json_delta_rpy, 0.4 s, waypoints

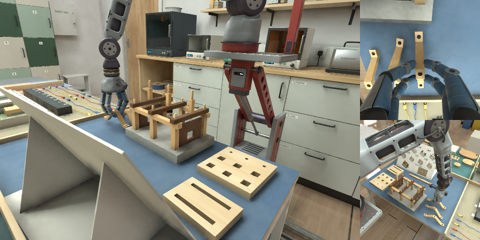R 659 -275 65, 0 0 -100, 100 3 0, 11, tips 18 -14 146, 18 14 146, -18 14 146, -18 -13 146. Base. Camera 1093 470 356, -70 -62 -36, -67 74 3

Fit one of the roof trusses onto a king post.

{"arm": {"position": {"x": -5.3, "y": 2.2, "z": 73.0}, "rotation": {"roll": 0.3, "pitch": -0.3, "yaw": 9.3}, "grip": 0.00, "thumb": {"thumb_x": 0.0, "thumb_y": 25.4, "thumb_z": -13.5}, "index": {"index_x": 0.0, "index_y": -36.5, "index_z": -22.5}, "middle": {"middle_x": 0.0, "middle_y": -35.0, "middle_z": -21.0}, "ring": {"ring_x": 0.0, "ring_y": 34.9, "ring_z": -21.1}}}
